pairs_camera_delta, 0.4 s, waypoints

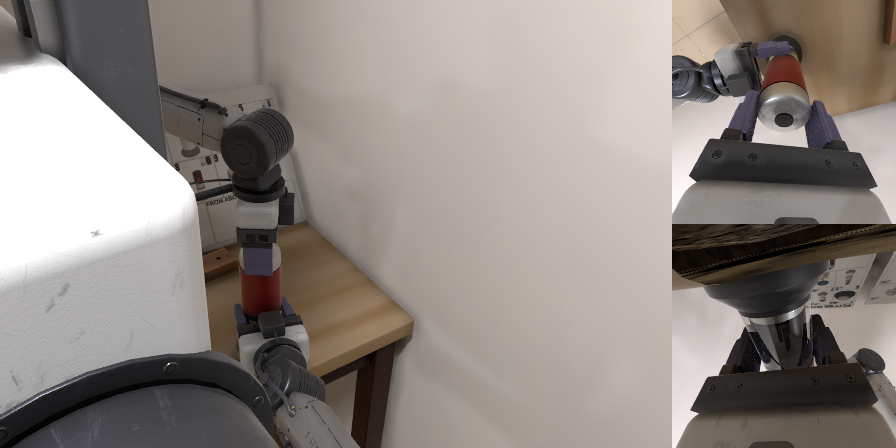R -116 140 898, -32 -46 83, -95 13 -29, 59. L -108 40 830, -5 83 55, -2 -55 83, 59. Base. Camera 692, 5 -83 -55

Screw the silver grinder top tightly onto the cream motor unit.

R: position x=-1 y=+3 z=+1 rotation rx=-0.2 ry=-0.2 rz=-0.1 grip=-10 | L: position x=+0 y=+1 z=+0 rotation rx=-0.6 ry=+10.6 rz=+7.0 grip=+12 | base forward=+0 left=+0 turn_left=+0.0
